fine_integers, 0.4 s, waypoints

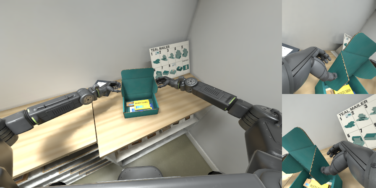R 595 -134 1023, -9 92 -38, 100 10 0, 40, tips 13 13 105, 17 66 105, 3 66 105, -10 67 102, -23 67 92. L 572 109 1022, 8 -92 -38, -100 -9 0, 40, tips 12 -13 104, 18 -66 105, 3 -66 105, -11 -66 102, -24 -68 92. Base. Head -3 48. Camera 133 -4 1446, 67 -3 -74, -5 -100 0
59520,-13396,102274,-14027,-15487,-9458,4027,1254,1278,10452,1735,6560,10527,343,6570,10536,-1046,6659,10239,-2329,6742,9196,57192,10920,102209,15646,-14337,10482,4018,1217,-1290,10448,1791,-6571,10500,329,-6564,10479,-1055,-6643,10242,-2356,-6825,9194,0,0,0,-520,8374

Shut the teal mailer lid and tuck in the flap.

59214,-11048,102205,-14010,-15487,-9494,4022,1287,1310,10457,1736,6499,10528,338,6600,10533,-1050,6729,10235,-2330,6745,9194,57354,8511,102249,15666,-14297,10546,4049,1277,-1306,10454,1788,-6577,10497,331,-6526,10493,-1058,-6707,10238,-2353,-6869,9185,-1,15,-4,-547,8372
